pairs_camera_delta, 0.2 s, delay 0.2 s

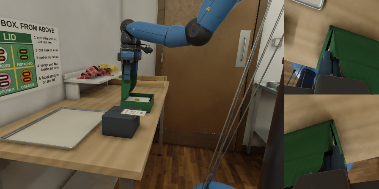R -44 -117 1001, -5 97 25, 28 -23 93, 6. L -71 -81 858, -5 97 25, 3 -25 97, 6. Base. Camera 1100, 3 -97 -24

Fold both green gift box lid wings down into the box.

R: position x=+12 y=+4 z=-1 rotation rx=+0.7 ry=-0.4 rz=+5.6 grip=+2 | L: position x=+13 y=+5 z=+0 rotation rx=+0.7 ry=-1.8 rz=+5.1 grip=+4 | base forward=+0 left=+0 turn_left=+0.0
